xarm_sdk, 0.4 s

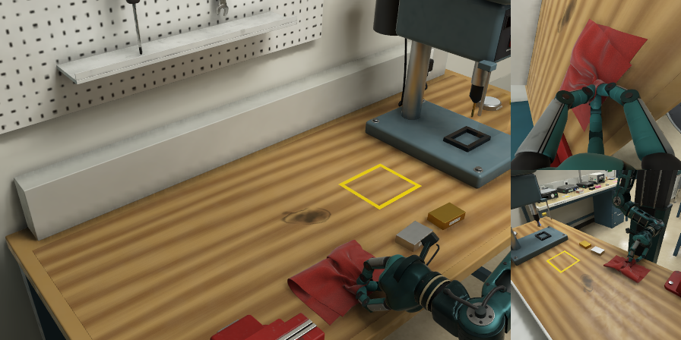R 296 129 25, 77 -3 -64, -64 2 -77, 0, tips 0 -6 153, 8 5 152, -8 4 151. Camera -172 742 760, 66 -51 -54, -62 -79 -1
arm.set_servo_cartesian([296.0, 128.7, 24.7, -129.8, 0.0, -92.1])
arm.set_gripper_position(0)
arm.move_thumb(0.0, -5.6, 153.3)
arm.move_index(8.0, 4.6, 152.3)
arm.move_middle(-7.7, 4.5, 151.2)

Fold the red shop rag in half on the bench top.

arm.set_servo_cartesian([302.9, 130.1, 29.0, -130.3, 0.3, -89.1])
arm.set_gripper_position(148)
arm.move_thumb(0.0, -28.0, 152.0)
arm.move_index(25.1, 14.7, 152.1)
arm.move_middle(-25.0, 14.6, 152.2)
